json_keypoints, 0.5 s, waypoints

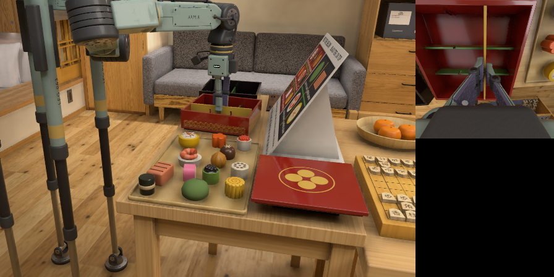R 576 -40 825, 0 0 -100, -10 -100 0, 3. Base. Camera 751 -1067 1133, -18 91 -37, 98 21 2
{"arm": {"points": [575.0, -40.7, 945.2, 576.7, -28.8, 825.3, 574.5, -51.7, 825.2]}, "base": [0.0, 0.0, 0.000]}

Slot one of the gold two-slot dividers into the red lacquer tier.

{"arm": {"points": [575.0, -40.1, 935.2, 576.6, -30.3, 815.2, 574.6, -50.2, 815.2]}, "base": [-0.4, 0.3, 0.000]}
